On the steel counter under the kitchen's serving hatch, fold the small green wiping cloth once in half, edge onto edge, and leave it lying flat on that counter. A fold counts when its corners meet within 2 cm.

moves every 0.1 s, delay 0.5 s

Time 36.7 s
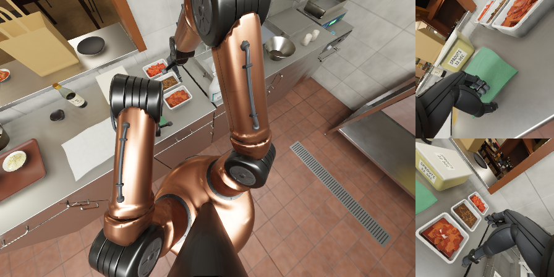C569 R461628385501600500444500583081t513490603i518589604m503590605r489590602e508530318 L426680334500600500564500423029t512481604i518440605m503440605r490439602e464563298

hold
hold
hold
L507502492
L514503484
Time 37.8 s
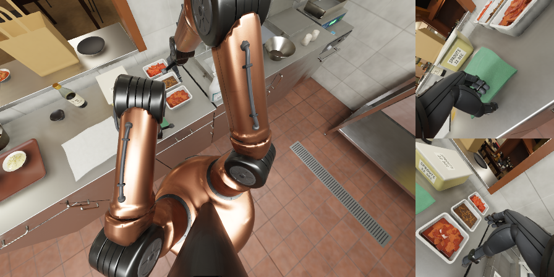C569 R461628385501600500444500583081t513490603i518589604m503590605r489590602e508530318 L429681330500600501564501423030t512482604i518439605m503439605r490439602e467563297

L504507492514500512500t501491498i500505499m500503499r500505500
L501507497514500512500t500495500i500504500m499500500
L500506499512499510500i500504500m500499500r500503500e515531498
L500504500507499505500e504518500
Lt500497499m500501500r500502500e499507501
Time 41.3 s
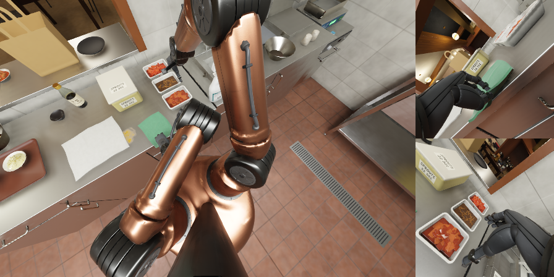C569 R461628385501600500444500583081t513490603i518589604m503590605r489590602e508530318 L438679320472590533558543431000t517460601i520450603m504463604r489458602e495580294

hold
Lt502473482
hold
hold
L498493502496500496500
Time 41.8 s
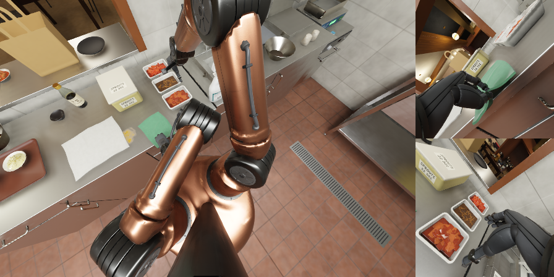C569 R461628385501600500444500583081t513490603i518589604m503590605r489590602e508530318 L438679320472590533558543431000t516460601i514450604m504465604r489460602e495580294

L497486504491500493500
L495482505489500492500
L494482507489500491500
L493483508490500491500
L492485508491500493500
L495491505494500496500
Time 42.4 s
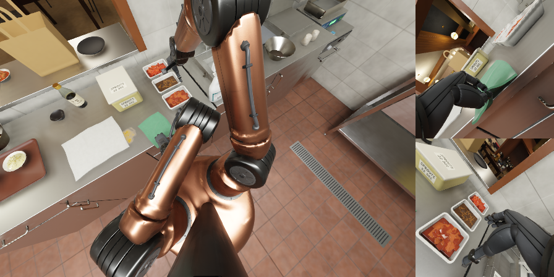C569 R461628385501600500444500583081t513490603i518589604m503590605r489590602e508530318 L438677320476593529560538429000t516459601i515450604m504465604r489461602e490573294

hold
hold
hold
hold
hold
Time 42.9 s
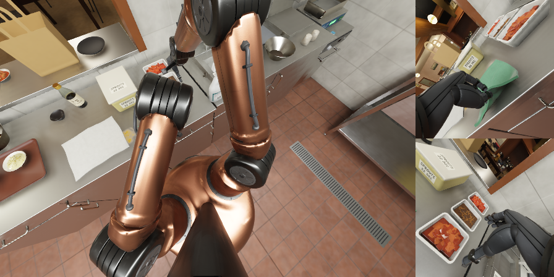C569 R461628385501600500444500583081t513490603i518589604m503590605r489590602e508530318 L435669323490599511564515425000t516459601i515450604m504465604r489461602e478555291

L495492504498497497500
L491485510495495494500
L486482515492495492500
L482482519490497491500
L480486522489498490500
L479492523490499491500
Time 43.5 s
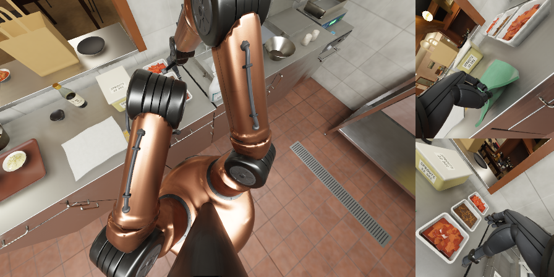C569 R461628385501600500444500583081t513490603i518589604m503590605r489590602e508530318 L435669323491599510564513425000t516459601i515450604m504465604r489461602e476553291

L478501525493500494500
L478511526
L479519525
L480523523
L484525518
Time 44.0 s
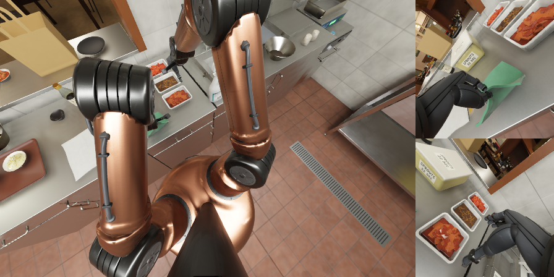C569 R461628385501600500444500583081t513490603i518589604m503590605r489590602e508530318 L425661334509599491570487429000t516459601i515450604m504465603r489461602e461546288

L488523514
L492518510
L495513506
L498507502
hold
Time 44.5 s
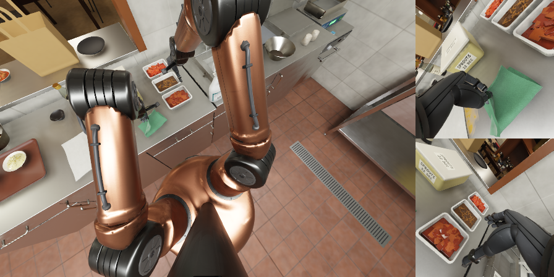C569 R461628385501600500444500583081t513490603i518589604m503590605r489590602e508530318 L415669346512599488569483430000t516459601i515450604m504466603r489461602e451559296

hold
hold
hold
hold
hold
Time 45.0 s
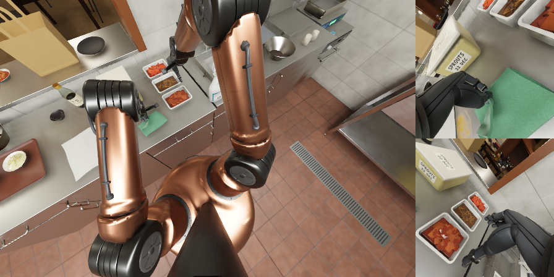C569 R461628385501600500444500583081t513490603i518589604m503590605r489590602e508530318 L412677350512599489569484429000t516459601i515450604m504466603r489461602e448566298

hold
Lt502475483m501507495
Lt500486491i502511495m500499498r500495501
Lt497506501i502500500m500489502r500490500
Lt496519503i502493501m500480503r499483500
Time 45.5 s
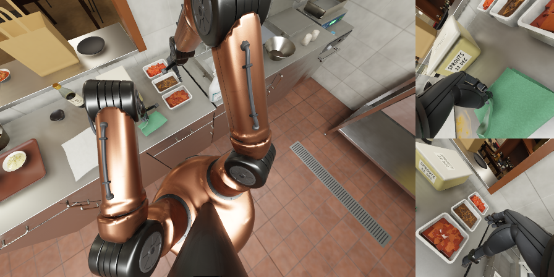C569 R461628385501600500444500583081t513490603i518589604m503590605r489590602e508530318 L412677350512599489569484429000t516459601i515450604m504466603r489461602e448566298

Lt495522503i501492501m500481502r500486500
Lt495521503i501494501m500482501
Lt498508501i501498501m500492500
Lt500501500m500497500
L500497500t501504500i500494500m500494500r500493500
L501489499
L502478498t500505500m500495500r500494500
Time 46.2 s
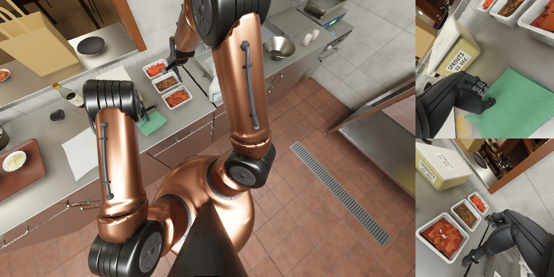C569 R461628385501600500444500583081t513490603i518589604m503590605r489590602e508530318 L412677350512599489569484429023t513479604i517442605m504445605r489443603e448566298

L504467495501500501500t500503500i500497500m500497500r500497500
L508461490t500504500i500496500m500497500r500496500
L516460484503500503500i500497500
L522463478506500506500t500504500i500497500m500497500r500497500
L524470475508500508500t500502500
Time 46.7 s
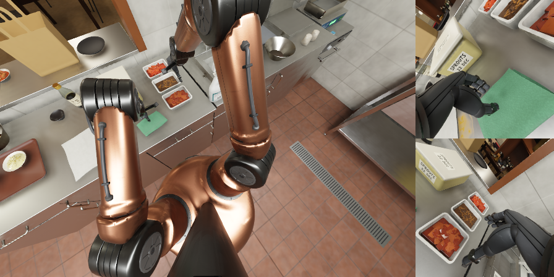C569 R461628385501600500444500583081t513490603i518589604m503590605r489590602e508530318 L412672350512599489569484429037t513485605i518436606m504436605r489436603e449562296

L522476477508500509500t500503500i500497500m500497500r500497500
L517484483506500507500
L511490488504500505500
L505495494
L501499498501500501500
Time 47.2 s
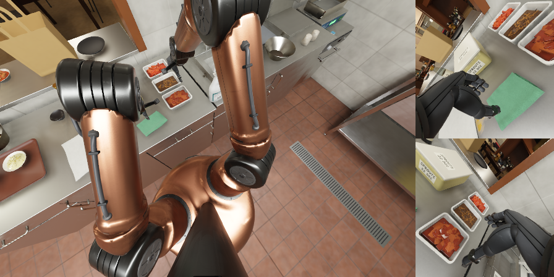C569 R461628385501600500444500583081t513490603i518589604m503590605r489590602e508530318 L421652341503600498570497429046t512490605i518432606m503432605r489431603e463544286

hold
hold
hold
hold
hold
